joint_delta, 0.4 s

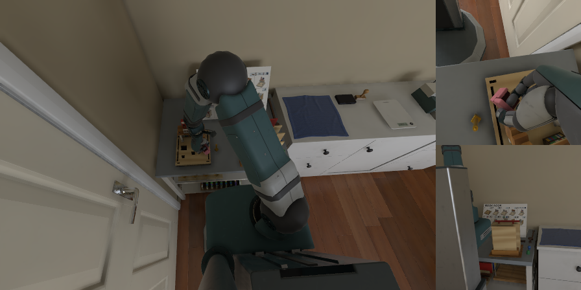R joints -33 44 112 27 -95, 427 200 878, 34 -49 -80, -52 61 -60, 0, tips 18 44 122, 18 61 108, 6 44 74. Torso joints 718. Base. Head -3 61. Camera 5 169 1651, 48 -3 -88, -6 -100 0

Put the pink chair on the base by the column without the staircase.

R441548376583262500t501505498i500498499m500501500 B500500500 E500500
